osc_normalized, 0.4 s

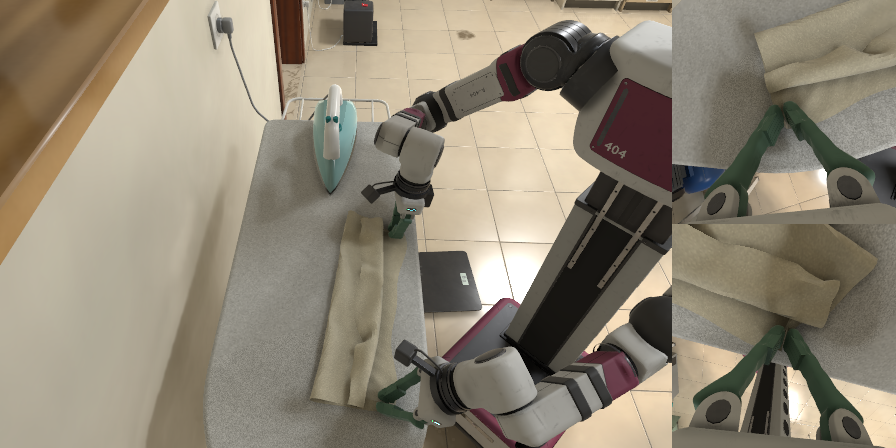R 326 -306 894, 12 -7 -99, -66 -75 -2, 2. L 604 -68 897, 35 -52 -77, -81 -58 2, 2. Camera 858 88 1642, -45 -49 -75, -74 68 0

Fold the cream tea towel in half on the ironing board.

[-0.022, -0.017, 0.300, 0.068, -0.018, -0.029, 0.99, -0.023, 0.010, 0.309, -0.004, -0.021, 0.025, 1.00]
